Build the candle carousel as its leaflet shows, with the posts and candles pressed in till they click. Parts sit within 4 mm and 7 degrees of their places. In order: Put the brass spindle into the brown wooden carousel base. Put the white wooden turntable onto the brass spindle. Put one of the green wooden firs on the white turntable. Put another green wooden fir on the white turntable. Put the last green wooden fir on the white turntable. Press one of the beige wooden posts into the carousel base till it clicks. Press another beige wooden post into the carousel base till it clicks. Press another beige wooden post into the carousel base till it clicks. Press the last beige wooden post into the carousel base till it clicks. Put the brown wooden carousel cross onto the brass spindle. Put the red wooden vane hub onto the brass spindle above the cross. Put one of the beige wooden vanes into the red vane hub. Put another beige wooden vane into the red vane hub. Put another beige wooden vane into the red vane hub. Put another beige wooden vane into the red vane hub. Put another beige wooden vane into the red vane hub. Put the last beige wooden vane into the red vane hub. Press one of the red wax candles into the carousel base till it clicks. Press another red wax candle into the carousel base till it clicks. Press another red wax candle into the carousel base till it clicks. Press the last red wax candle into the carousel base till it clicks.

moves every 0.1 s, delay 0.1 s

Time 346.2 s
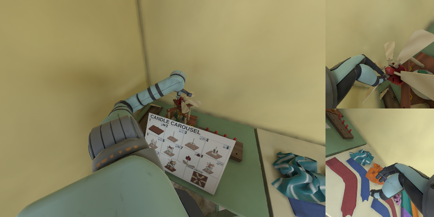C542 R656586192510599502543494590032t513517604i520561605m506562605e590559124 L524605387488598515459509409000t514467604i514455605m506462553e452588344 E561541

L500502499501503501500
L500500500501506500500
L500499501500509500500
L500499502500513500500
L500499502500514500500
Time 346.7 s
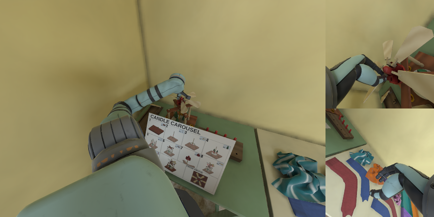C542 R656586192510599502543494590032t513517604i520561605m506562605e590559124 L525606387488598518452510413000t514467604i514455605m506462553e450589343 E561541

L501498501500515499500
L501498501500515499500
L501499501500515500500
L501499501500515500500
L501499501500515499500
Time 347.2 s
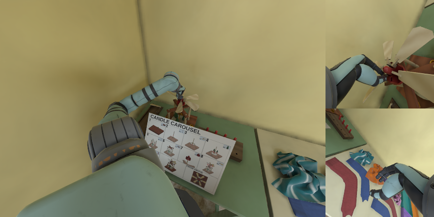C542 R656586192510599502543494590032t513517604i520561605m506562605e590559124 L526606388493598521429510430000t514467604i514455605m506462553e446588341 E561541

L501499501500515499500
L501499501500515500500
L502499501500515500500
L502499501500515500500
L501499500500516500500e502502500
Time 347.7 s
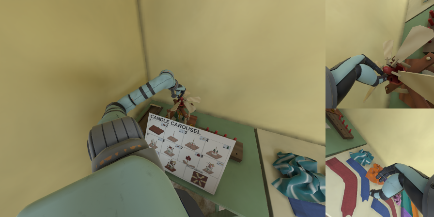C542 R656586192510599502543494590032t513517604i520561605m506562605e590559124 L527606389499598522413510451000t514467604i514455605m506462553e444587340 E561541

L501499500500515500500
L502499500500515500500
L502498499500515500500
L501499499500514499500
L501499500500512499500
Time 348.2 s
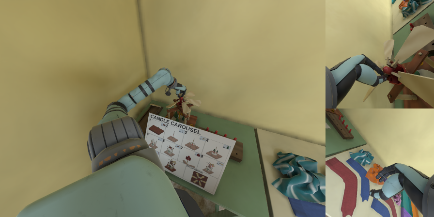C542 R656586192510599502543494590032t513517604i520561605m506562605e590559124 L528606390506598521402510481000t513467604i514455605m506462553e445587341 E561541

L501499500500509500500
L500499500501506500500
L500499499501503500500
L499499499500501500500
hold
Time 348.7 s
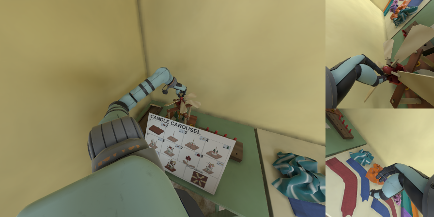C542 R656586192510599502543494590032t513517604i520561605m506562605e590559123 L529606390510597520401511497000t513467604i514455605m506462553e447587342 E561541

hold
hold
hold
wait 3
L499500499t501495498i500506498
Lt499500500i500501500
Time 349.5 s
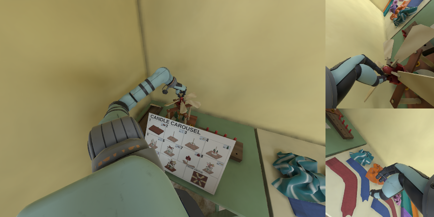C542 R656586192510599502543494590032t513517604i520561605m506562605e590559124 L529606390510597520401511497000t513467604i514455605m506462553e447587342 E561541

Lt500501500i500499500
Lt501502500i501499500
Lt501502500i500498500
Lt501503500i500497500
hold
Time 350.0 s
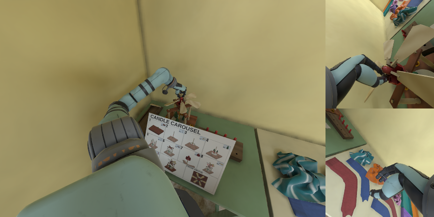C542 R656586192510599502543494590032t513517604i520561605m506562605e590559124 L529607390510597520401511497000t513470604i514452606m506462553e447587342 E561541

Lt500502500i500497500m500500501
Li499497500m500502503
Lt499501500m500501503
Lm500501506
hold
Lm500500504
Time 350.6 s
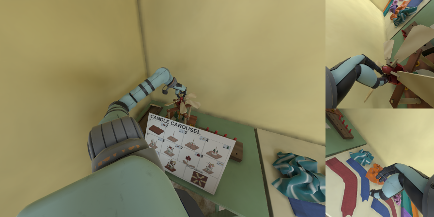C542 R656586192510599502543494590032t513517604i520561605m506562605e590559124 L529607390510597520401511497004t513472604i513448605m506464556e447587342 E561541

Lt500501500m500499503
Lm500500502
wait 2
L499491499
L499484500
L499481500
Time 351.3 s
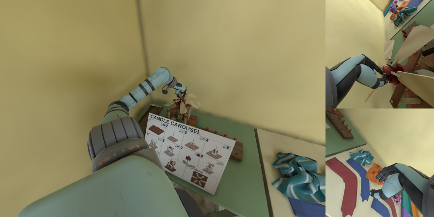C542 R656586192510599502543494590032t513517604i520561605m506562605e590559123 L529605390510597520401511497005t513474604i513448605m506464562e446586342 E561541

L499481499
L499487499
hold
hold
L499499499
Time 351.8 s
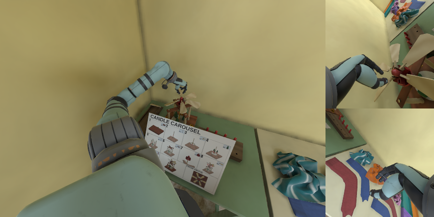C542 R656586192510599502543494590032t513517604i520561605m506562605e590559124 L529599390510597520401511497005t513474604i513448605m506464562e446582344 E561541

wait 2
L498493510500499501500
L496487522499496501500e510491508
L492487534498492500500
L488491543498489500500
L482498547498486501500
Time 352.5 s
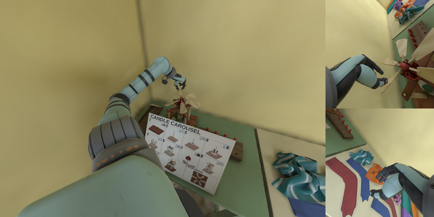C542 R656586192510599502543494590032t513517604i520561605m506562605e590559124 L527595399508598519401510491005t513474604i513448605m506464562e450579347 E561541

L478504548498483501500
L476512545498482501500
L474519541498481501500
L473525535497481500500
L473529529497481500500
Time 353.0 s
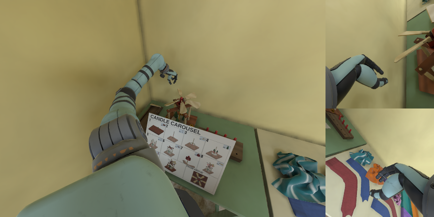C542 R656586192510599502543494590032t513517604i520561605m506562605e590559123 L515600424502599514408507461005t513474604i513448605m506464562e457574351 E561541

L473533523498480500500
L473537517498480500500
L473541511498481500500
L474544505497481500500
L476547500497481499500
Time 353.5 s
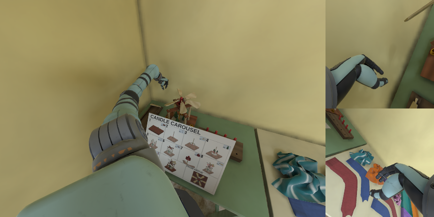C542 R656586192510599502543494590032t513517604i520561605m506562605e590559123 L501620435499600507428504431005t513474604i513448605m506464562e460579350 E561541

L479549495498481499500
L484545491498483499500
L489538489498487499500
L494529490499492499500
L497520492500495499500
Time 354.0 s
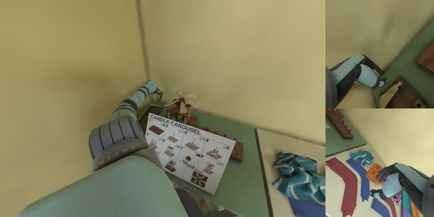C542 R656586192510599502543494590032t513517604i520561605m506562605e590559123 L492645433500600501454501411005t513474604i513448605m506464562e457589345 E561541

L499509495
L499502497
hold
hold
hold
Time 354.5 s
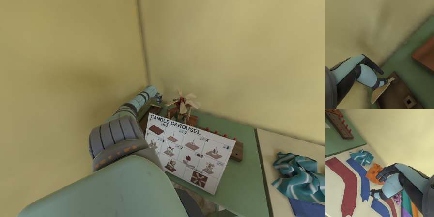C542 R656586192510599502543494590032t513517604i520561605m506562605e590559123 L491651430501600501458501409005t513474604i513448605m506464562e456592343 E561541

hold
L500497500
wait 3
L500498499
Le496493503
Le494487506
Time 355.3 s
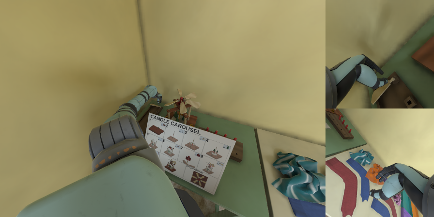C542 R656586192510599502543494590032t513517604i520561605m506562605e590559123 L492651431501600501458501409005t513474604i513448605m506464562e456592343 E561541

Le495486506
L499498499
hold
L499498499500500500500
hold
hold
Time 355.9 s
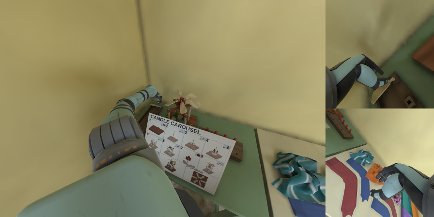C542 R656586192510599502543494590032t513517604i520561605m506562605e590559123 L491651431500600501458501409005t513474604i513448605m506464562e454587345 E561541

L500505499
L501512498
L501516498
L500517498t500498500i500503500
L500514498t500496500i500505500
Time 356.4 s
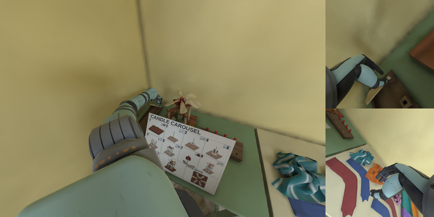C542 R656586192510599502543494590032t513517604i520561605m506562605e590559123 L492657430501600501458501409005t513474604i513448605m506464562e457589345 E561541

L500511498i501505500
L500505499t500496500i501506500
Lt500496500
Li500501499
hold
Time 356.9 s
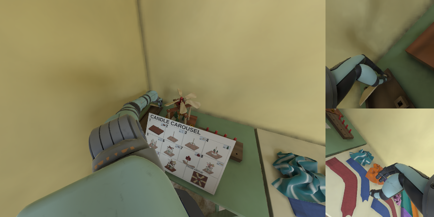C542 R656586192510599502543494590032t513517604i520561605m506562605e590559123 L492661430501600501458501409000t513469604i514453606m506464562e460591344 E561541

Lt500497499i501508498
L499499499t500493497i502513496m500500498
Lt501490496i503517494m500500497
Lt501489496i502514495
Lm500500497
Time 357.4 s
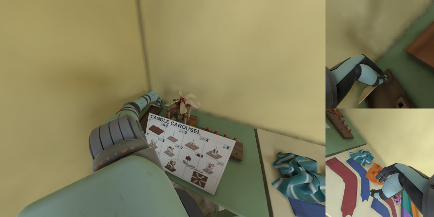C542 R656586192510599502543494590032t513517604i520561605m506562605e590559123 L492661430501600501458501409000t513468604i515456606m506464560e460591344 E561541

L499498499
L499496499m500500497
L499494500
L499492500
L500491499t502488496m500500497
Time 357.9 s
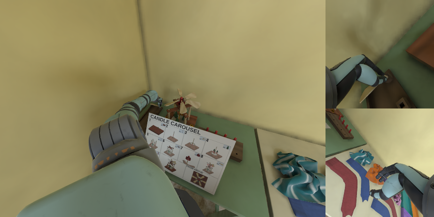C542 R656586192510599502543494590032t513517604i520561605m506562605e590559123 L492660430500600501458501409000t513468604i514456606m506464556e460591344 E561541

L500490499
L499489499
L499489499
L500490499m500499499
hold
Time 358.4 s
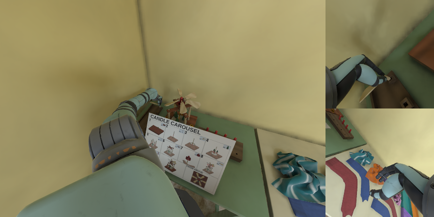C542 R656586192510599502543494590032t513517604i520561605m506562605e590559123 L492656430500600501458501409000t513468604i514456606m506464553e456589345 E561541

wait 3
L499498499
hold
hold
L499491500e496493502
L500483500
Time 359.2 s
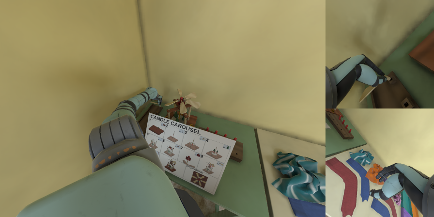C542 R656586192510599502543494590032t513517604i520561605m506562605e590559123 L492654430501600501458501409000t513468604i514456606m506463553e456589345 E561541

L500476498
L502469497
L506461493
L511455486501500501500
L516453478502500502500
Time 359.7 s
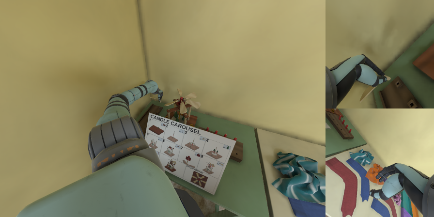C542 R656586192510599502543494590032t513517604i520561605m506562605e590559123 L494640429500600501458501409000t513468604i514456606m506463553e448580345 E561541

L519454471503499503500
L520456468504499504500
L522458466504500504500
L523461464504500504500
L523464463504499504500
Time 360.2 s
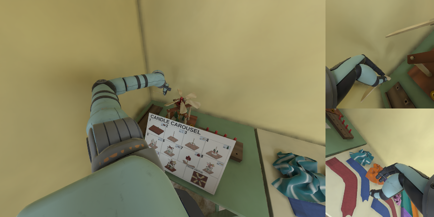C542 R656586192510599502543494590032t513517604i520561605m506562605e590559124 L505614412493599509459506409000t513468604i514456606m506463553e438562345 E561541

L524467462504499504500
L526471461503499504500
L526477463
L524484466500500501500
L519491475
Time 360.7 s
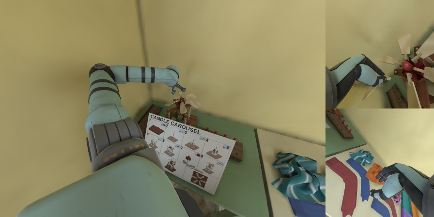C542 R656586192510599502543494590032t513517604i520561605m506562605e590559124 L519600393487598516460509409000t513468604i514456606m506463553e442546347 E561541

L514495484500500500500
L507497492
hold
L499499499
hold
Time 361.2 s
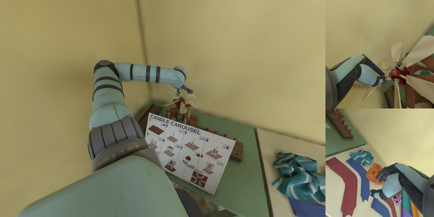C542 R656586192510599502543494590032t513517604i520561605m506562605e590559123 L524599386486598516460509409000t513468604i514456606m506463553e447544349 E561541

Lt503487495i502511495m500499500
hold
hold
hold
hold
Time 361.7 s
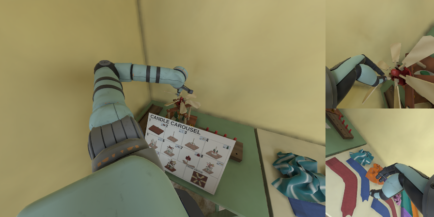C542 R656586192510599502543494590032t513517604i520561605m506562605e590559124 L524599386487598516459509409000t513467604i514455606m506462553e447544349 E561541

hold
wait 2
L498499499
hold
hold
L499499500500501500500t501489496
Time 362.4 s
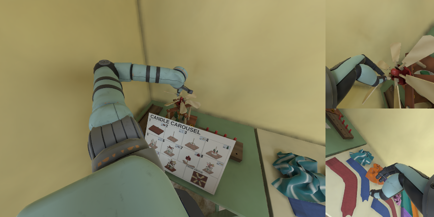C542 R656586192510599502543494590032t513517604i520561605m506562605e590559124 L524599386487598516459509409000t513467604i514455606m506462553e447544349 E561541

L499499501501502500500
L500499501501502499500
L500499500500502499500
L499500500500502500500
L500499500501502500500
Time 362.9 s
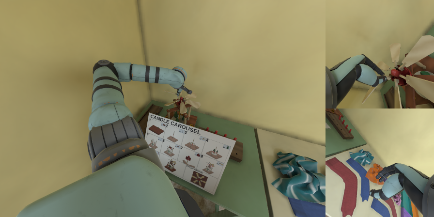C542 R656586192510599502543494590032t513517604i520561605m506562605e590559124 L524599387488598517456510411000t513467604i514455606m506462553e446544349 E561541

L500499500501503499500
hold
L499500500500502500500
L500501500501502500500
L500502500501502499500
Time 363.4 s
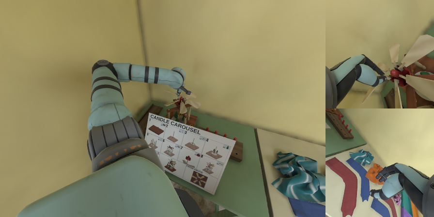C542 R656586192510599502543494590032t513517604i520561605m506562605e590559124 L525600387489598518453511413000t513467604i514455606m506462553e445544348 E561541

L500502500
L499501500500501500500
hold
hold
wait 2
L499500499
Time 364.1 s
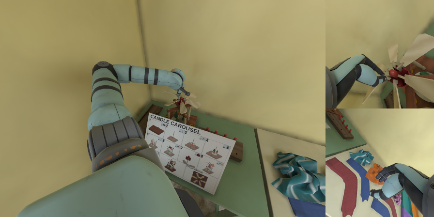C542 R656586192510599502543494590032t513517604i520561605m506562605e590559124 L525601387490598519451512414000t513467604i514455606m506462553e445545348 E561541

L498501499
L498502499
L499503498
L499503499
L498503499
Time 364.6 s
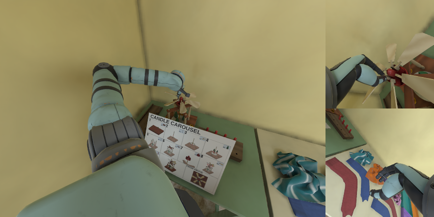C542 R656586192510599502543494590032t513517604i520561605m506562605e590559124 L525603387490598519451512414000t513467604i514455606m506462553e445546349 E561541

L498501499
hold
hold
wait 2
L499501499500499499500
L499503499500497498500
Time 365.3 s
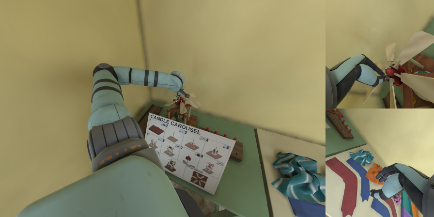C542 R656586192510599502543494590032t513517604i520561605m506562605e590559124 L525604387490598519451512414000t513467604i514455606m506462553e445547349 E561541

L498504499500497498500
L497503499501497498500
L497503499501497498500
L498502499500497499500
L499500499500497500500
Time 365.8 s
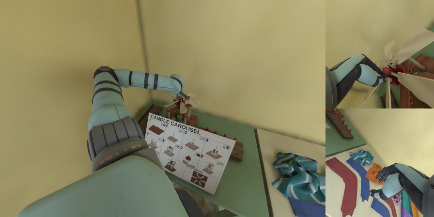C542 R656586192510599502543494590032t513517604i520561605m506562605e590559124 L524606387492598519457514411000t513467604i514455606m506462553e444549349 E561541

L499499499500497500500
hold
hold
hold
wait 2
L499499499500498500500
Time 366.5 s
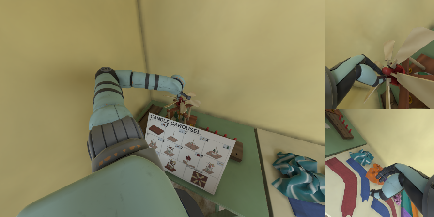C542 R656586192510599502543494590032t513517604i520561605m506562605e590559124 L524606387492598519460514410000t513467604i514455606m506462553e445550349 E561541

L499499499500497500500
L500499499500497500500
L499499499500497500500
L499499499500498500500
hold
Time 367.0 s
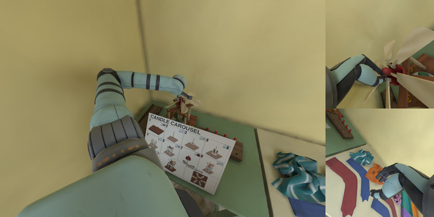C542 R656586192510599502543494590032t513517604i520561605m506562605e590559124 L524606386491598518464514408000t513467604i514455606m506462553e446552350 E561541

hold
hold
hold
Lt501494498i501506498
Lt499500500i500501500
Lt500501500i500499500
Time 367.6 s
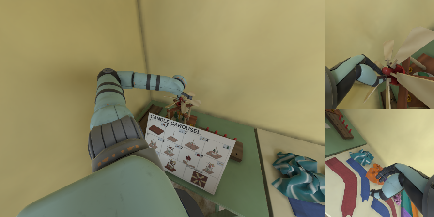C542 R656586192510599502543494590032t513517604i520561605m506562605e590559124 L524606386491598518464514408000t513467604i514454606m506462553e446552350 E561541

Lt500502500i500499500
Lt501502500i500498500
Lt501503500i500498500
Lt500504500i499496499
Lt500503500
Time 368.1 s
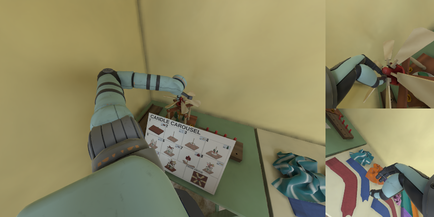C542 R656586192510599502543494590032t513517604i520561605m506562605e590559124 L524607386491598518464514408001t513471604i513452606m506462553e446552350 E561541

Li500498500
hold
L499495499
L499489499
L499485499i499499500m500502503
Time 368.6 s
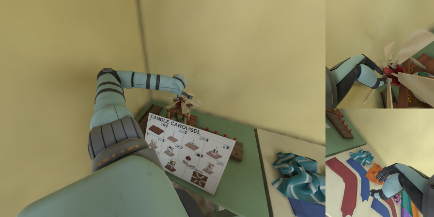C542 R656586192510599502543494590032t513517604i520561605m506562605e590559123 L524605386491598518464514408005t513473604i513449606m506462553e446551350 E561541

L499483499m500501503
L499485499i500499500m500500505
Lm500500503
Lm500502504
Lt500501501m500501504
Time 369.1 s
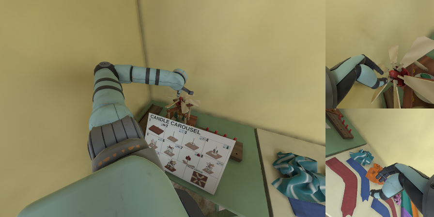C542 R656586192510599502543494590032t513517604i520561605m506562605e590559124 L524599386491598518464514408005t513473604i513448606m506463557e446546349 E561541

hold
hold
Lm499499502
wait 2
L493498502t500504500i499496500e495494497
L485497504e489490493
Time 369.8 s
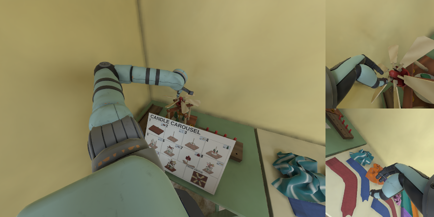C542 R656586192510599502543494590032t513517604i520561605m506562605e590559124 L524599386491598518464514408006t513474605i513448606m505463562e446546349 E561541

L476498505
L469498508
L468500509
L473504507
L483507505
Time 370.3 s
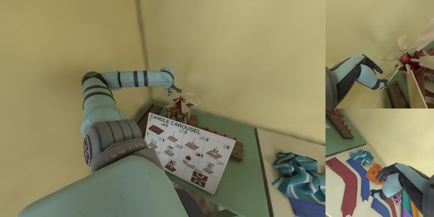C542 R656586192510599502543494590032t513517604i520561605m506562605e590559123 L511599390491598518464514408011t512478605i512444606m505463563e434552343 E561541

L492508503
L497507501
L499506500
L500503500
L501501501
